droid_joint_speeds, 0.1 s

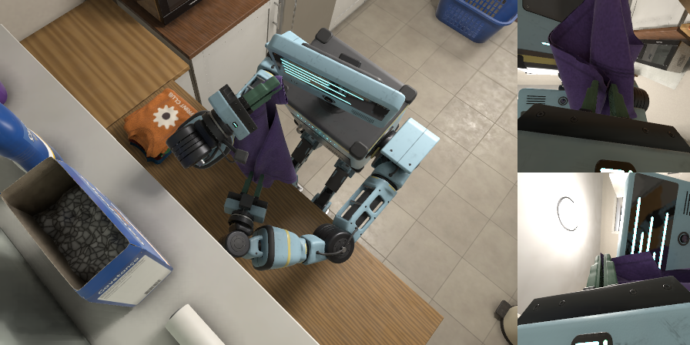R joints 128 -15 -6 40 157 -102 -126, 360 -29 1560, -93 24 29, -23 27 -94, 3. L joints 101 6 -51 63 151 -109 -66, 419 -15 1202, -89 -45 -10, 45 -89 0, 20. Torso joints 432. Base. Camera 701 238 2134, -29 -26 -92, -69 73 2

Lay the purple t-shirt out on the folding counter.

[0.00, 0.00, 0.00, 0.01, 0.00, 0.01, 0.00, 0.95, -0.01, 0.01, 0.00, 0.04, 0.00, 0.02, 0.01, 0.86, 0.000, 0.000, 0.000, 0.00]
